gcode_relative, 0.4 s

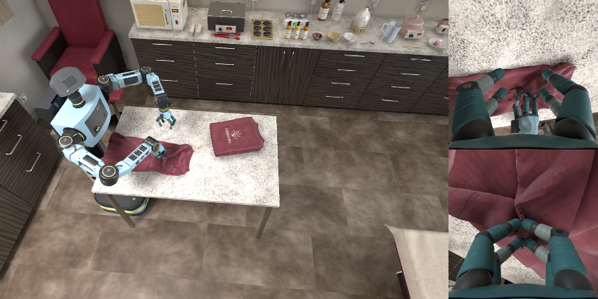R 443 6 36, -2 31 -95, -65 -73 -22, 0, tips 19 -9 128, 19 4 128, -19 8 129, -19 -8 129. L 465 158 161, 0 -9 -100, 98 -18 2, 57, tips 19 36 131, 19 -37 131, -19 -36 131, -19 36 131. Base. Camera 1016 -897 1540, -9 55 -83, 99 17 1

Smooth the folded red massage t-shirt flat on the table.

T1 G91 G1 X3.8 Y17.1 Z15.0
T2 G91 G1 X0.0 Y0.0 Z0.0 A0.0 B0.0 C0.0 S57.3
